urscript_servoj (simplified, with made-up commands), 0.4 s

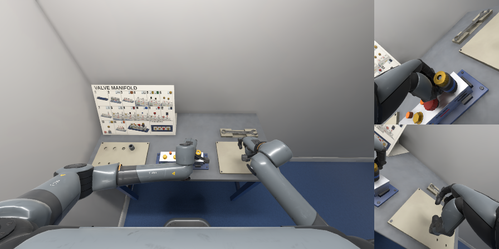R joints -19 39 -18 129 10 -63 33, 433 -270 148, -1 0 -100, 100 1 -1, 16, tips 17 24 107, 26 69 109, 6 44 75, -13 40 66. L joints 34 30 -80 100 0 -67 83, 469 -26 73, 0 0 -100, -99 17 0, 4, tips 17 -38 123, 24 -58 124, 6 -58 124, -14 -43 57. Torso joints 868. Base. Head 0 52. Camera 125 0 752, 62 0 -78, 0 -100 0
right: servoj([-0.3367, 0.6746, -0.3120, 2.2469, 0.1692, -1.1019, 0.5824])
right: rq_move(214)
right: set_thumb([0.017, 0.024, 0.107])
right: set_index([0.026, 0.069, 0.109])
right: set_middle([0.006, 0.044, 0.075])
right: set_ring([-0.013, 0.040, 0.066])
left: servoj([0.5854, 0.5229, -1.3964, 1.7440, 0.0005, -1.1748, 1.4443])
left: rq_move(245)
left: set_thumb([0.017, -0.038, 0.123])
left: set_index([0.024, -0.058, 0.124])
left: set_middle([0.006, -0.058, 0.124])
left: set_ring([-0.014, -0.043, 0.057])
set_torso([0.868])
set_base([0.000, 0.000, 0.0000])
set_head([0.0002, 0.9000])

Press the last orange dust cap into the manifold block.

right: servoj([-0.3303, 0.6747, -0.3118, 2.2405, 0.1742, -1.1027, 0.5812])
right: rq_move(212)
right: set_thumb([0.017, 0.024, 0.108])
right: set_middle([0.006, 0.044, 0.074])
left: servoj([0.5829, 0.5111, -1.3995, 1.7116, -0.0049, -1.1538, 1.4476])
left: rq_move(255)
left: set_thumb([0.021, -0.063, 0.112])
left: set_index([0.024, -0.043, 0.118])
left: set_middle([0.006, -0.044, 0.117])
left: set_ring([-0.013, -0.043, 0.057])
set_base([0.000, 0.000, -0.0004])
set_head([0.0018, 0.8995])
